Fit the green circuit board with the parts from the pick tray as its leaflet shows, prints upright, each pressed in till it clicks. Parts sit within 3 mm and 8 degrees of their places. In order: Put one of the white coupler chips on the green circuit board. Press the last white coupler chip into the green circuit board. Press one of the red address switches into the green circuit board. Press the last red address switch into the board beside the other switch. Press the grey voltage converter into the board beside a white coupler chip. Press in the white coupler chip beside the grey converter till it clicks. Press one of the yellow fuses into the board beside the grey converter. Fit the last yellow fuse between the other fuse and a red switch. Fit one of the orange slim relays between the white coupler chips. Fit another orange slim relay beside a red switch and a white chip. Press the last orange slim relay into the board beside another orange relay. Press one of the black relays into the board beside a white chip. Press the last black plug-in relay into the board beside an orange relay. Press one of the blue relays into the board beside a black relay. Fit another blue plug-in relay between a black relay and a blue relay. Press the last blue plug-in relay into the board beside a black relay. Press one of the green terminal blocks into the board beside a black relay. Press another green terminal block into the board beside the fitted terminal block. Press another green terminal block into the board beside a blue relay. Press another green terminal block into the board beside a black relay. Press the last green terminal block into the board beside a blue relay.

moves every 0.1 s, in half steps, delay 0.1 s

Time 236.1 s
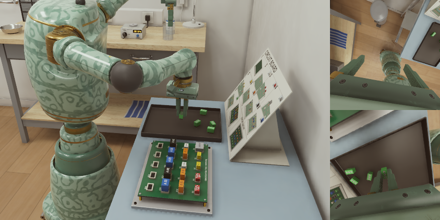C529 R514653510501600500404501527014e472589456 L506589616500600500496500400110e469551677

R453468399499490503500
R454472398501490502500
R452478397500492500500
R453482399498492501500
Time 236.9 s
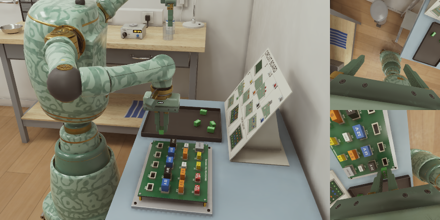C529 R495646470500600500401500514014e436584432 L506589616500600500496500400110e469551677

R497532488
R498522496
R497510499
hold
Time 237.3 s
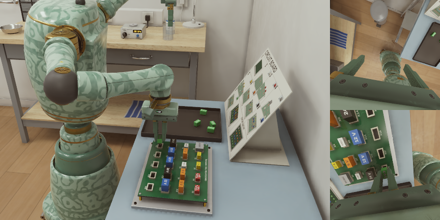C529 R494652468500600499401500513014e434586432 L506589616500600500496500400110e469551677

hold
hold
R500506500
R501512502
R500514504
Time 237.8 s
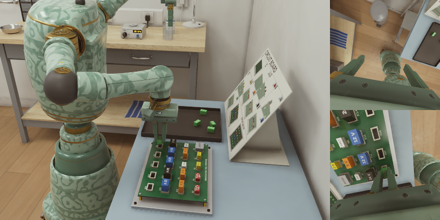C529 R494653468500600499401500513014e434586432 L506589616500600500496500400110e469551677

R500510504
R500506504
R499504503
R500504500
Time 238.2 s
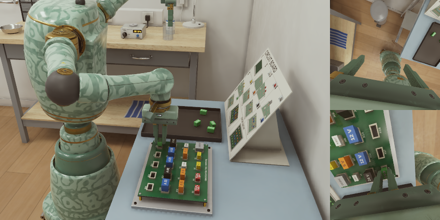C529 R495655469500600499401500513014e434587432 L506589616500600500496500400110e469551677

R499506498
R499506498
R500510500
R500516500
R498522501e505498502
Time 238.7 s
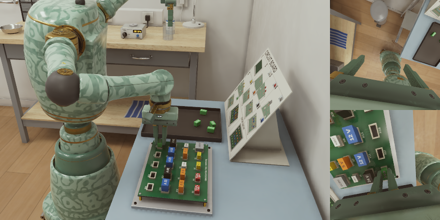C529 R495656468500600499401500513014e435587432 L506589616500600500496500400110e469551677

R498524501
hold
R498516501
R498508501
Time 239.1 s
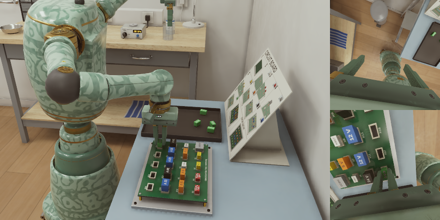C529 R494656468501600498401501513014e435586432 L505589616500600500496500400110e469551677

R500504500503500501500
R500500500
R500496500
hold
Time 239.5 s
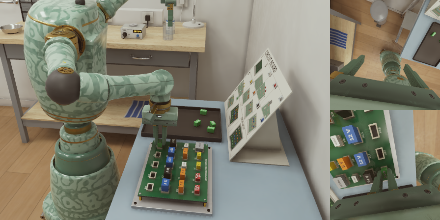C529 R494656468500600499401501513014e435586432 L506589616500600500496500400110e469551677

hold
hold
R500494500502500499510
R500494500502500499509
hold
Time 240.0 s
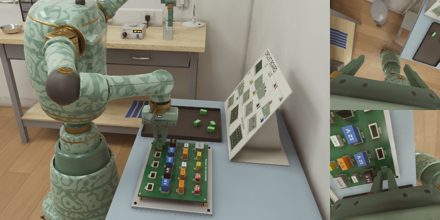C529 R494656468501600499401501513014e435586432 L506589616500600500496500400110e469551677

R498500501501500502500
R498490501
R498472501
R509460509500496500500
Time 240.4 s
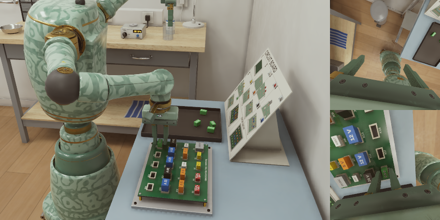C529 R495655468500600499401500513023e434586432 L506589616500600500496500400110e469551677

R524458524500492500500
R547464540500488500504
R567478557500484500500
R580492567500484500500
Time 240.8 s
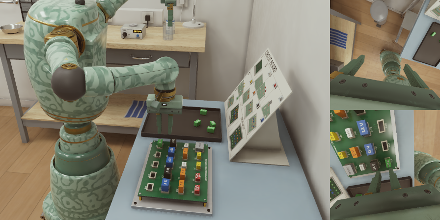C529 R500647473500600500400500508027e440584434 L506589616500600500496500400110e469551677

R581500568500484500500
R581504570500484500500
R581508568499486498500e584498567
R581514568501486497500e577500570
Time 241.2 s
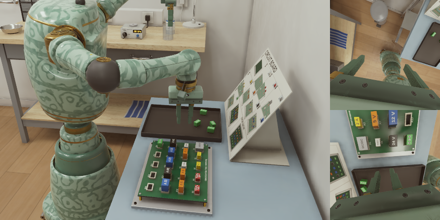C529 R518646487499600500400499496027e461583445 L506589616500600500496500400110e469551677

R581518568501484497500
R576520564501484497500
R566520555499484498500
R552520544499486498500
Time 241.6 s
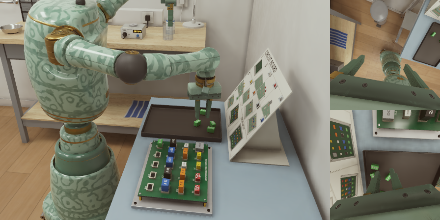C529 R535650501499600500401499484027e476584461 L506589616500600500496500400110e469551677

R540520534501488497500
R528520522501490497500
R517518512
R507512506
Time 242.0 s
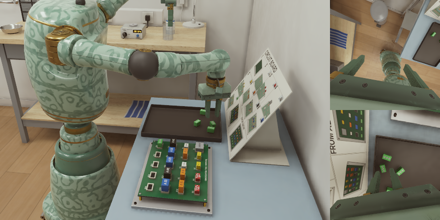C529 R544654509500600500403500475027e483587473 L506589616500600500496500400110e469551677

R503506501
hold
hold
hold
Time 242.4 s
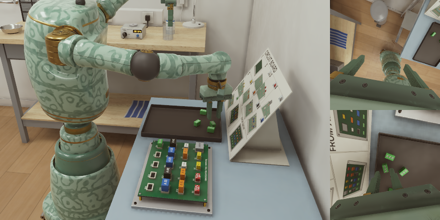C529 R545656510500600500403500475027e484588475 L506589616500600500496500400110e469551677

R496512497500498500500
R496524495
R498528496
R499526498
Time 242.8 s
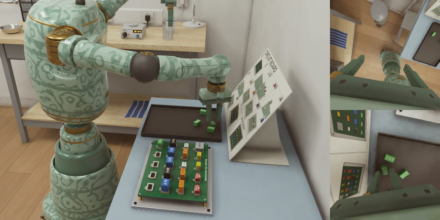C529 R545659509500600500403500474027e484590474 L506589616500600500496500400110e469551677

R500520500
R500512500
R498506501
hold
